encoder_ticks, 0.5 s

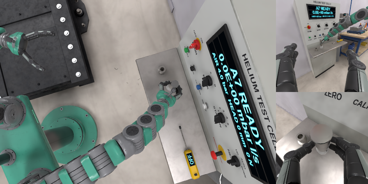R joints -2 16 -2 17 47 9 30, 899 -53 963, 63 37 -68, 50 -86 0, 34, tips 0 -26 146, 12 25 147, -12 25 147. L joints 60 2 25 36 40 19 -45, 462 299 1171, 75 -66 -7, -66 -74 -13, 126, tips 0 75 145, 12 -74 147, -12 -74 147. Camera 696 -81 2007, 3 7 -100, 90 -44 0
2028,2233,2028,2236,2580,2156,2395,34,0,-26,146,12,25,147,-12,25,147,2734,2068,2336,2453,2507,2269,1532,126,0,75,145,12,-74,147,-12,-74,147

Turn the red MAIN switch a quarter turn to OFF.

2020,2213,2038,2255,2585,2148,2381,53,0,-36,146,12,34,147,-12,35,147,2734,2068,2336,2453,2507,2270,1533,126,0,75,145,12,-74,147,-12,-74,147
